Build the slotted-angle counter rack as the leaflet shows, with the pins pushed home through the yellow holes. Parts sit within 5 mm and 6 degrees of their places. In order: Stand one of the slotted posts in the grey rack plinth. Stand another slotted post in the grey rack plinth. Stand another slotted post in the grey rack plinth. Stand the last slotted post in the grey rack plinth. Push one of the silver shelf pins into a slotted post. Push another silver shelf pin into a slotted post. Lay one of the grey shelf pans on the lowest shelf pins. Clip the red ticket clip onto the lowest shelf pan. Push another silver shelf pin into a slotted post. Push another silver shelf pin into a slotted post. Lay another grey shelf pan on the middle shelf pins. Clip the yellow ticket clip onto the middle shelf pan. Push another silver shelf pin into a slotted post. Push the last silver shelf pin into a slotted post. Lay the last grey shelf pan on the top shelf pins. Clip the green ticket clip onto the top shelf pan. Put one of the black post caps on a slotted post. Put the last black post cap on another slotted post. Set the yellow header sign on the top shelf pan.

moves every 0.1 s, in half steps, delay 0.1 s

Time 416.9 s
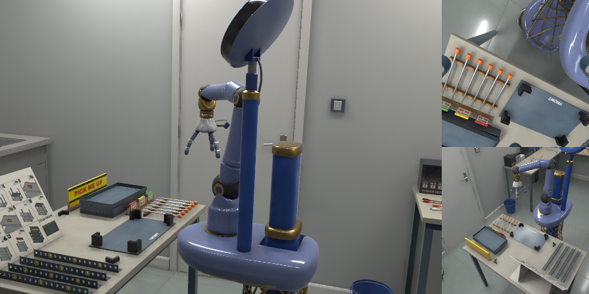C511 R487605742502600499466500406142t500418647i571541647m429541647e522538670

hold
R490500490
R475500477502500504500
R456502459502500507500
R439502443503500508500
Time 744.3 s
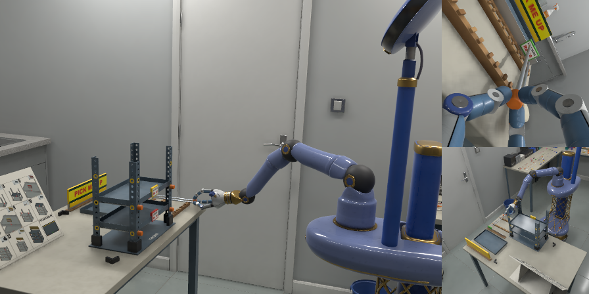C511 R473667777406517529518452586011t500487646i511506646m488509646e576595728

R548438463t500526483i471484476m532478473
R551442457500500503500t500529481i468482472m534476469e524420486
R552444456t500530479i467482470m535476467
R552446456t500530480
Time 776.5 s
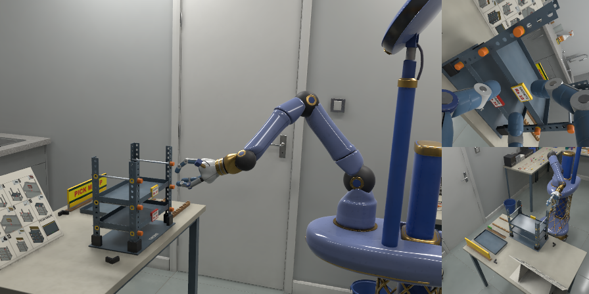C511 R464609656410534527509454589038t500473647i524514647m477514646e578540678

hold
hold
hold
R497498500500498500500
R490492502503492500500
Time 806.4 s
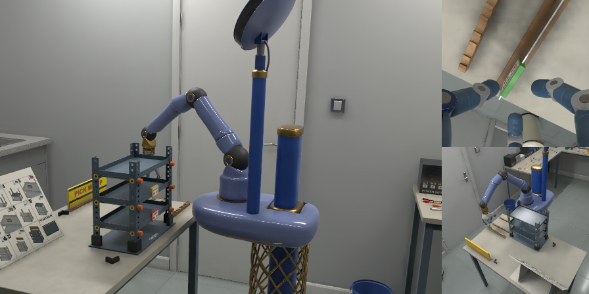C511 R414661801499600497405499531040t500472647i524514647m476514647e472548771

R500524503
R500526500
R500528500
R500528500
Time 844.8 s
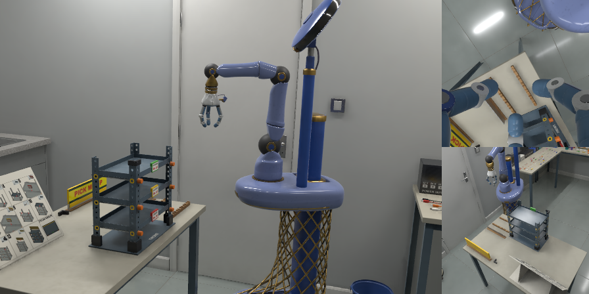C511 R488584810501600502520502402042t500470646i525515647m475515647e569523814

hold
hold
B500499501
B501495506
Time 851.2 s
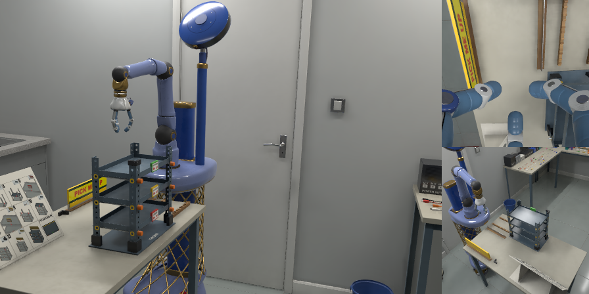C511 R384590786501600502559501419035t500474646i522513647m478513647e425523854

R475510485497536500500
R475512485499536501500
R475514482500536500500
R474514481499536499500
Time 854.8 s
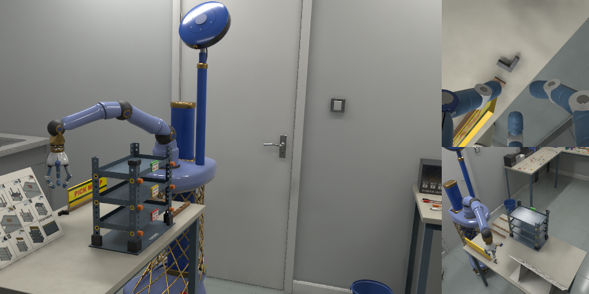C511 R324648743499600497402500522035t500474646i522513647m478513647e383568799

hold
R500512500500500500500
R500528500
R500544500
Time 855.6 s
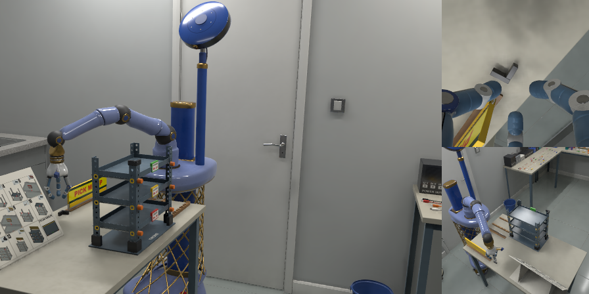C511 R324662743499600497403500523035t500474646i522513647m478513647e381574797

R501536501
R500520500
hold
hold
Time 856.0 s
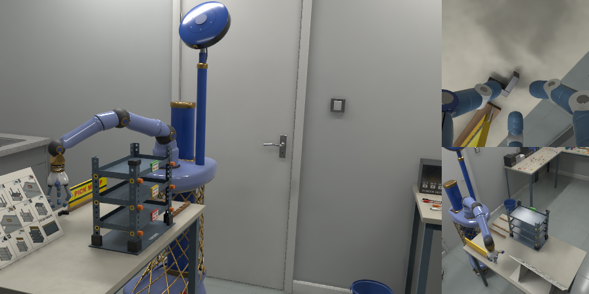C511 R324670743499600497403500523035t500474646i522513647m478513647e380577796

hold
R501504501
R501512501
R501520501500502500500
R502526504
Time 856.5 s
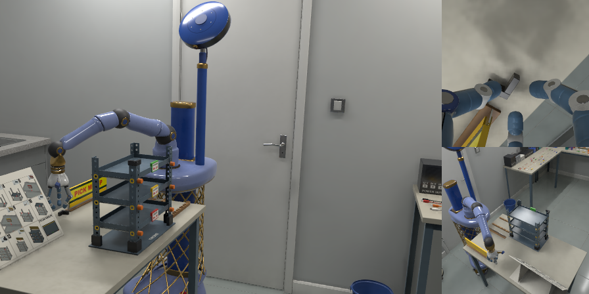C511 R324672743499600497403500523035t500474646i522513647m478513647e380578795

R500530503
R500528500
R500522500
R501516501
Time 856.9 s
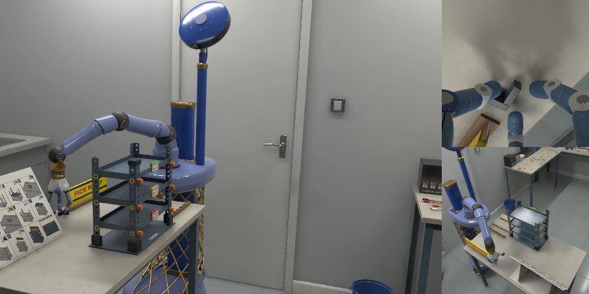C511 R324678743499600497403500524035t500474646i522513647m478513647e380581795

hold
hold
hold
Rt500505500i496497500m504498500
hold
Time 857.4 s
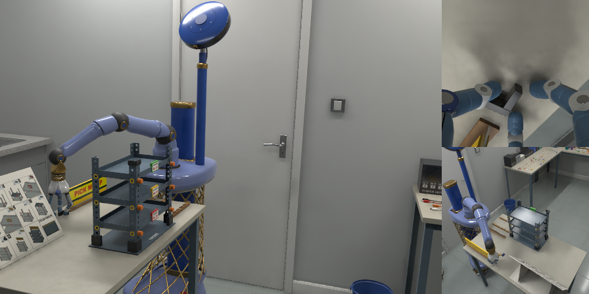C511 R324680744499600497403500524034t500475646i522513647m478513647e380581795

Ri496497500m504497500
Rt500505500i495498500m504497500
Ri495498500m504497500
Rt500504500i495498500m504498500
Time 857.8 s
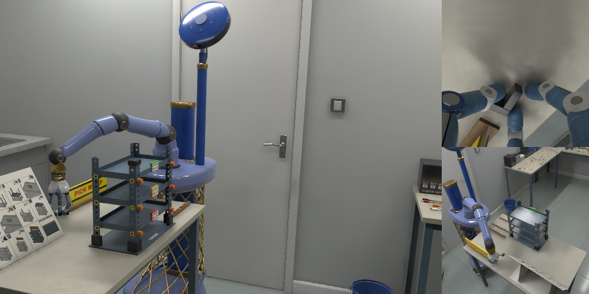C511 R324679744499600497403500524022t500481646i516510647m483509647e380581795

Rt500505500i495497500m505498500
Ri495497500m505498500
Rt500505500i495497500m505497500
Rt500499500i500499500m505497500
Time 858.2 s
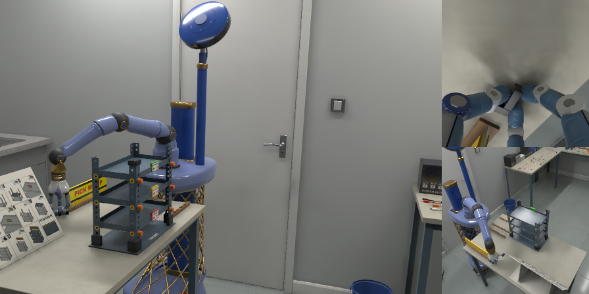C511 R324679744499600497403500524013t500485647i512508647m487508647e380581795

Rm505496499
Rm506496499
Ri500500499m503497499
Rt500514494i484491491m513491491
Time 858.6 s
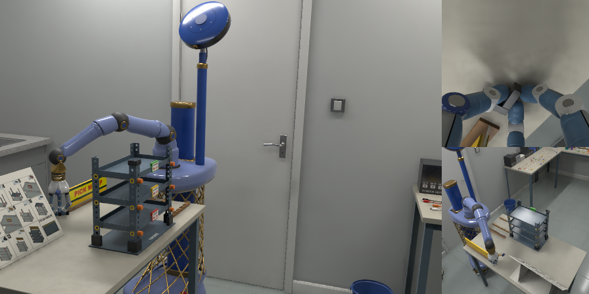C511 R324679744499600497403500524011t500483647i512507647m492505647e380581795

Rt500525486i471484479m525484479
R500498500t500532478i466480468m532480467
R500492500t500530479i469481470m531480468
R500486500t500529480
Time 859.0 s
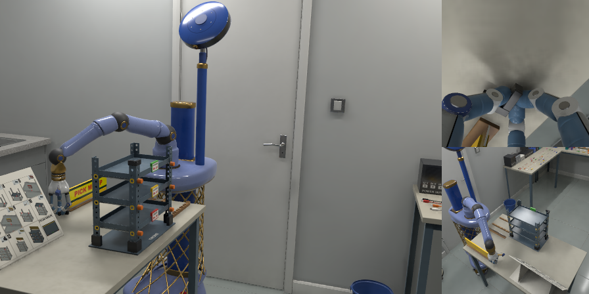C511 R324679744499600497403500524002t500487645i505506644m495505645e380581795

R499482501t500528481
R499478501
R500476500
R501480499
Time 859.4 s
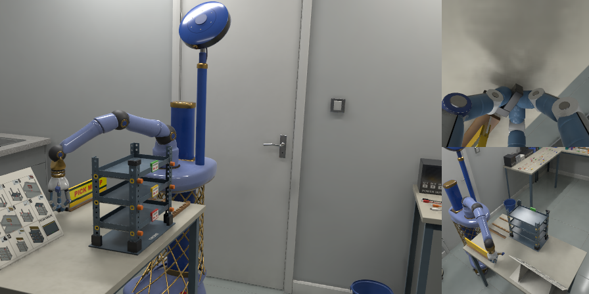C511 R324675744499600497403500524002t500487645i505506644m495505645e380579795

R500484500
R500490500
hold
hold
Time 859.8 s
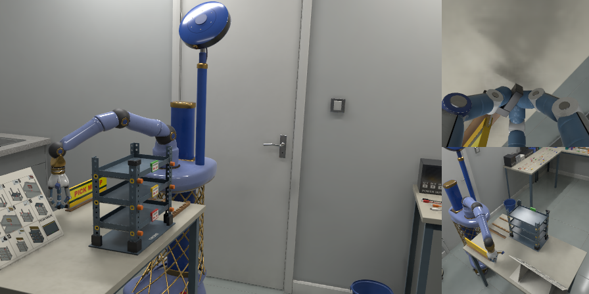C511 R324672744499600497403500524002t500487645i505506644m495505645e381577796

hold
R500480500
R500458500
R500436497
R501420496
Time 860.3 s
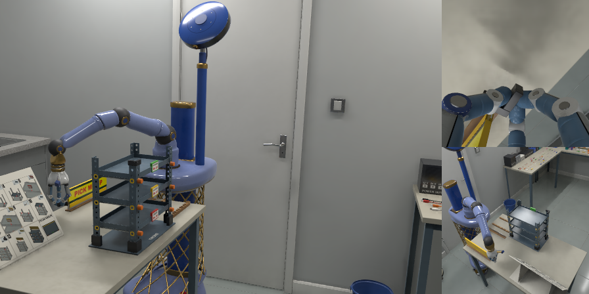C511 R324666743499600497403500524002t500487645i505506644m495505645e381574797

R503412497
R506410500500502500500
R520416508501508499500
R537422516501514499500
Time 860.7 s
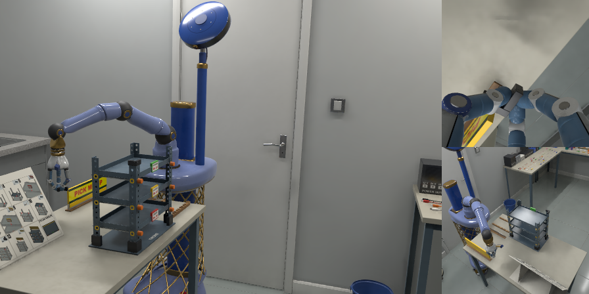C511 R325649743499600497403499524002t500487645i505506644m495505645e383568799

R549430521500520500500
R555434526500522500500
R556438528501522499500
R558440529501522499500
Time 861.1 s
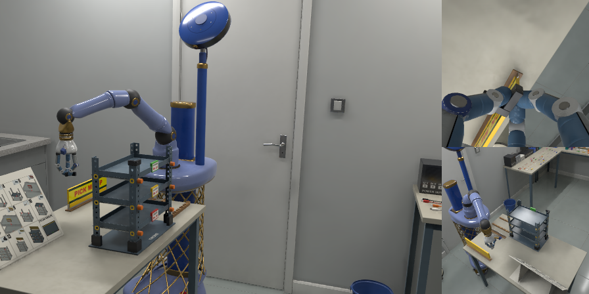C511 R334633747498600497407499537002t500487645i505506644m495505645e393553804

R558440529503524500500
R558438529503522500500
R558438529501524499500
R558442529501524499500
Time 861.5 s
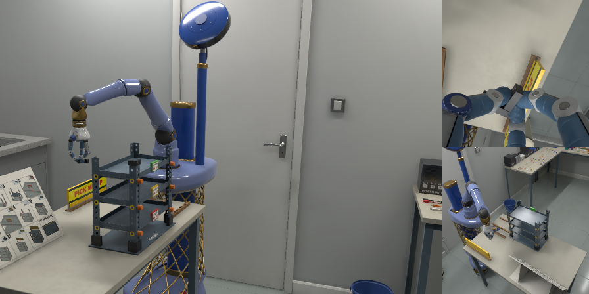C511 R347620754497600497415499552002t500487645i505506644m495505645e404541812

R563446526501526499500
R567450522501528499500
R569452520501530499500
R569454520501530499500
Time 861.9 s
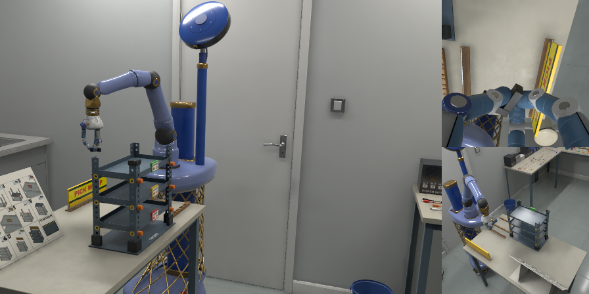C511 R362606760497600497429500570002t500487645i505506644m495505645e416530825

R567456519501528499500
R569456518501528499500
R569456518501530499500
R570456516501530499500
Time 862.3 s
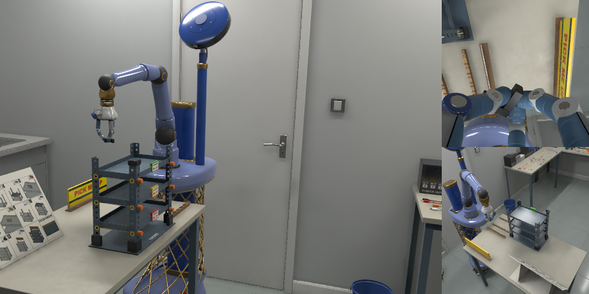C511 R376596765497600498446500584002t500487645i505506644m495505645e422526837

R571460512501530499500
R572468505501528499500
R573480489501528499500
R574488479501530499500
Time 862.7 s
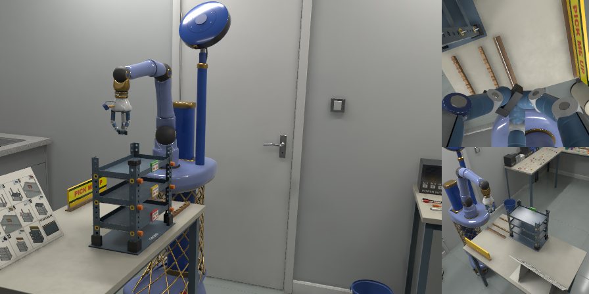C511 R389589767497600499463500593002t500487645i505506644m495505645e424524844

R575494472501530499500
R575496469501528499500
R577496468501528499500
R574496471499528499500
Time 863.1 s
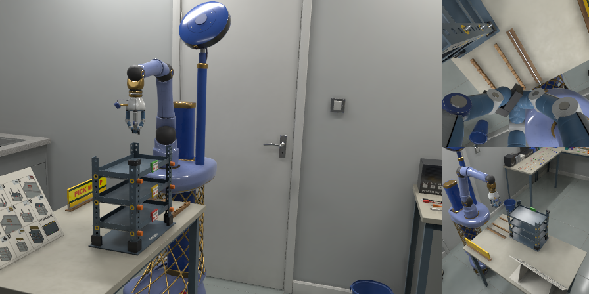C511 R408587762497600501487499599002t500487645i505506644m495505645e428524841

R557498477499522499500
R538500483501514499500e522504485
R529500483501510499500e540506483
R531498485499510499500e550508484
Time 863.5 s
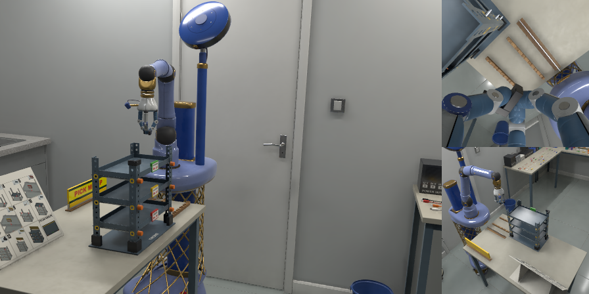C511 R419587757497600501502499600002t500487645i505506644m495505645e433525838

R531496488499510499500e552510486
R539498473500514500500e564520467
R552500450500518500500e582538442
R557502436499518499500e588554426
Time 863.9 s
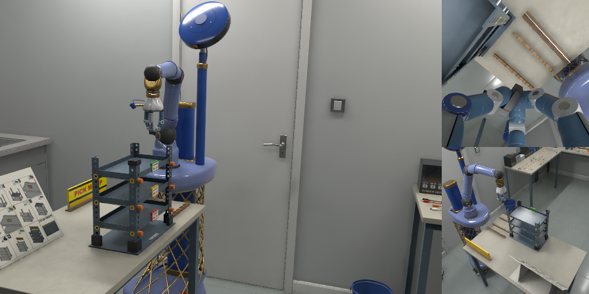C511 R427586752498600501512499599002t500487645i505506644m495505645e448530830

R554504430499516499500e582570415
R550506429500516497500e572586406
R547512429498516496500e562606399
R536520441498512496500e544602412
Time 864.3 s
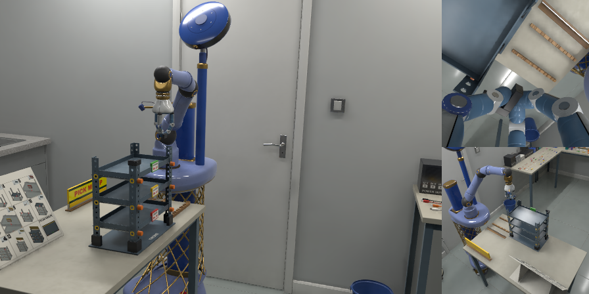C511 R440587737499600501525500597002t500487645i505506644m495505645e464549810

R523528458500506497500i471480471e522582436
R508522477500504497500e507548463
Re501520484
hold
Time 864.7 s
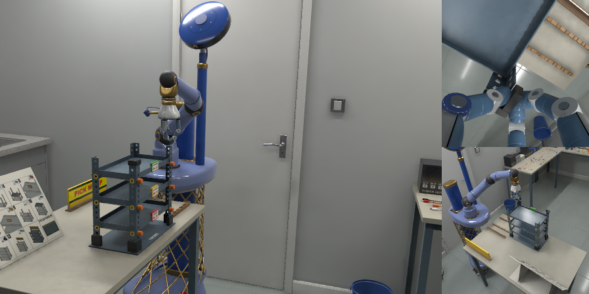C511 R445591729500600500529500596002t500487645i504505644m495505645e468561801

hold
hold
hold
hold
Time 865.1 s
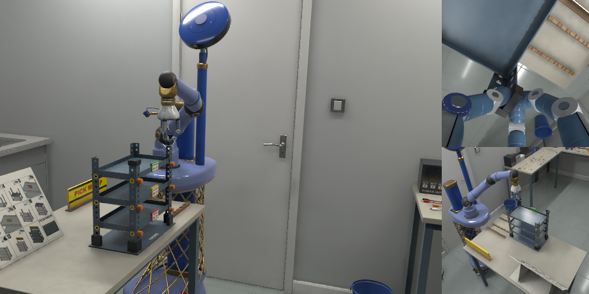C511 R444591730500600500530500595002t500487645i504505644m495505645e468561801

R497500500
hold
hold
R500502500497500500500
R501504501493498499500e513488518
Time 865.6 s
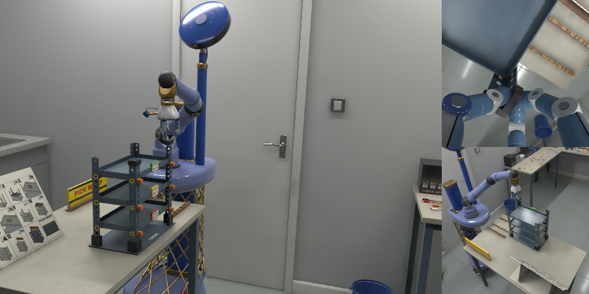C511 R444592729500600499530500595002t500487645i504505644m495505645e468561801

R503504503491498497500e515484525
R501502501493498499500e512486522
R501504499494498500500e507494512
R501506499497500500500
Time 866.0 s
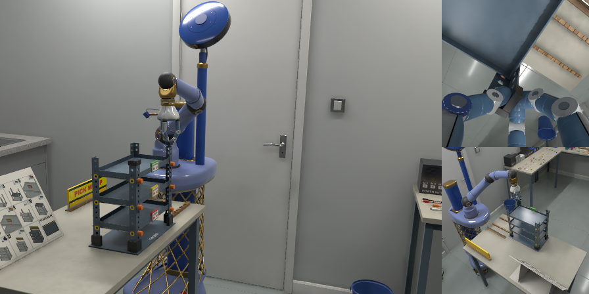C511 R445593729502600494528505596002t500487645i505505644m495505645e470558805

R501506501
R499504501
hold
hold
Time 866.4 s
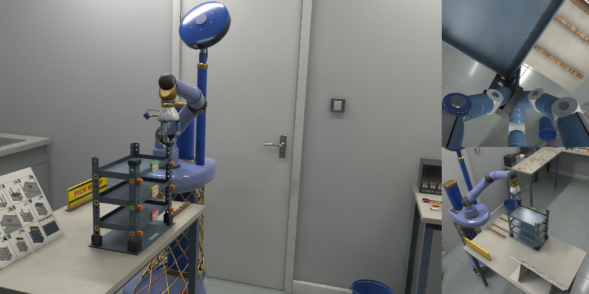C511 R445594729502600494528506596002t500487645i505505644m495505645e471558806

R500500500
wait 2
R500502500
R500504500
R500504500
R500504500
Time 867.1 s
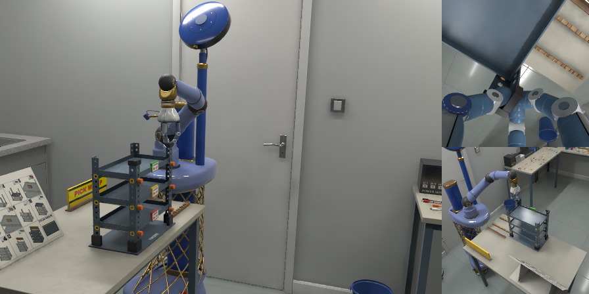C511 R445594729502600494528506596002t500487645i505505644m495505645e471559806

R500504500
R500504500
R499504501
R499504501
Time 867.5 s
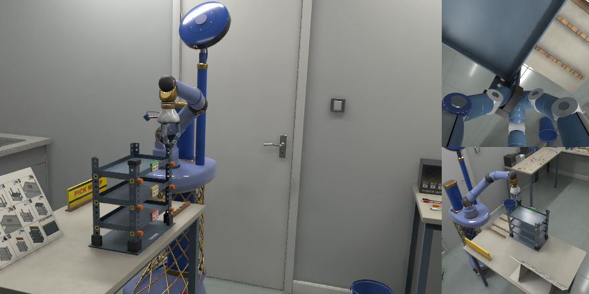C511 R445596729502600494528506596002t500487645i505505644m495505645e472559806

hold
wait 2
R500500500
R500504500
R500506500
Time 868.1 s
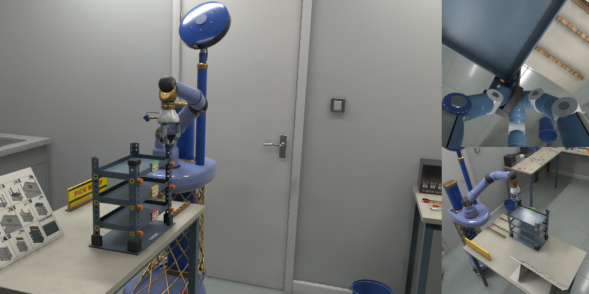C511 R445596729502600494528506596002t500487645i504505644m495505645e472559806

R500506500
R500504500
R500504500
hold
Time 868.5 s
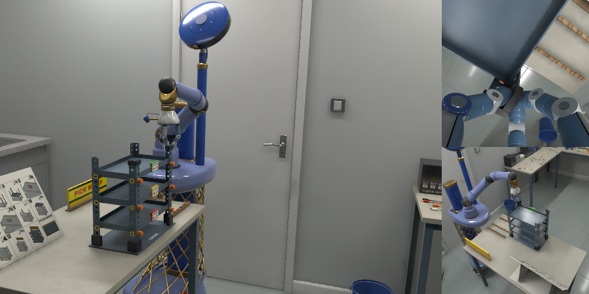C511 R445597729502600494528506596002t500487645i504505644m495505645e473559806

R500504500
hold
R500506500
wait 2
R499502499t500515492i484489488m518489487
Rt500501500i499500500m501500500
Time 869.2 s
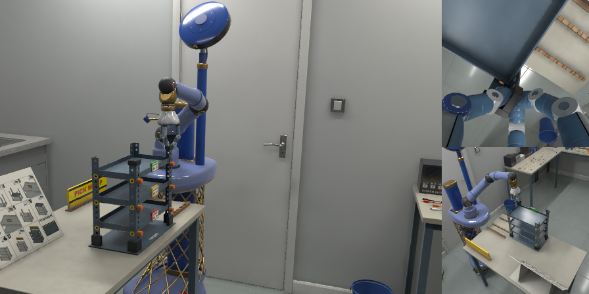C511 R445598729502600493528506596001t500487645i504505644m495505645e473559806

R501500499t500499500i501500500m499500500
Rt500499500i501500500m499500500
R500500500t500499499i501500499m499500499
R497500500t500498499i502500499m499500499
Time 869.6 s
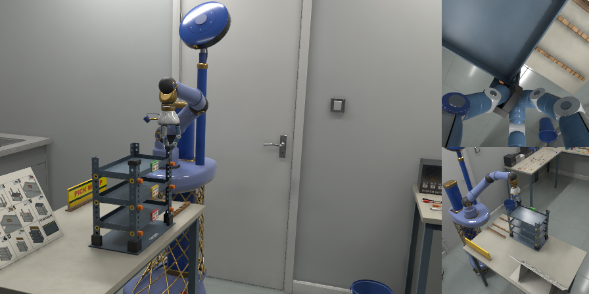C511 R445597729502600494528506596007t500484646i507507645m493506646e473559806

R497498500t500491500i510504501m489505500
R497494500t500483500i516507502m482508501
R499486501t500487501i516507502m482508501
R499480501t500495500m489505501
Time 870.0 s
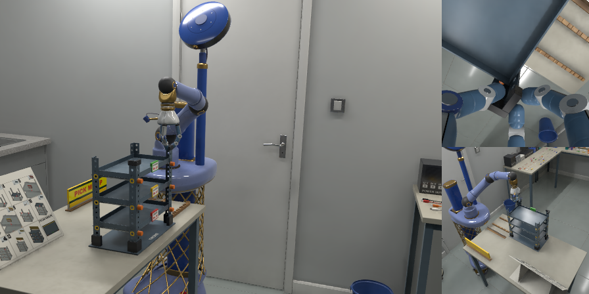C511 R444597729502600494528506596030t500472646i517511646m482511646e472559806

R500470500m496502501
R500464500t500502500
R494462503
R493466507
